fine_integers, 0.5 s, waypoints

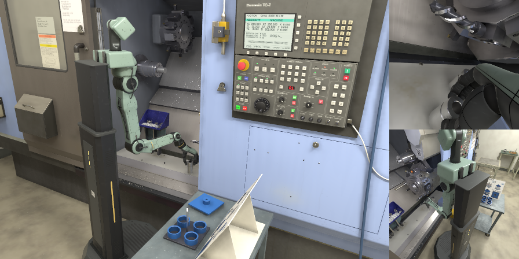R 576 -15 689, 0 0 -100, 89 -46 0, 40, tips 20 25 148, 31 83 150, 8 85 149, -13 48 76. Base. Camera -758 -1524 1688, 63 70 -34, 74 -67 2
57614,-1464,68923,-26856,-16249,15,3955,2034,2549,14830,3086,8332,14996,842,8496,14946,-1345,4839,7567,0,0,0

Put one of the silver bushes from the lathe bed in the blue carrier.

54917,-1046,70729,-26840,-16263,-47,2465,2227,5746,13935,2920,6702,14584,772,6747,14362,-1346,4971,6967,0,0,-6
